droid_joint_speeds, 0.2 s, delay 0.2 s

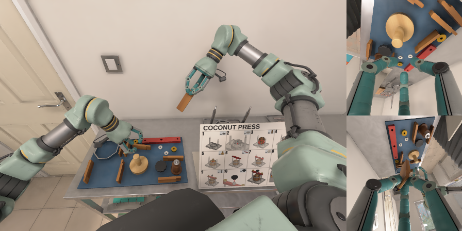R joints 94 57 -72 79 -99 117 44, 518 -305 338, -1 57 -82, -58 66 47, 3, tips 0 -14 146, 5 5 146, -7 5 145. L joints 69 19 -64 101 -138 111 76, 480 -20 164, 0 -35 -94, 80 56 -21, 29, tips 0 23 147, 20 -11 146, -19 -11 146. Torso joints 438. Base. Head -24 41. Camera 104 -36 631, 68 -31 -66, -41 -91 0

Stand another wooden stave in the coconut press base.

[0.18, 0.03, -0.24, -0.27, -0.40, 0.29, 0.80, 1.00, 0.000, 0.005, 0.000, 0.000, 0.000, 0.000, 0.000, 0.000, 0.000, 0.03, 0.17, -0.51, 0.09, -0.20, 0.08, 0.91, 0.79, 0.000, 0.000, 0.000, 0.000, 0.000, 0.000, 0.000, 0.000, 0.000, 0.002, 0.000, 0.000, 0.00, 0.00, 0.00]
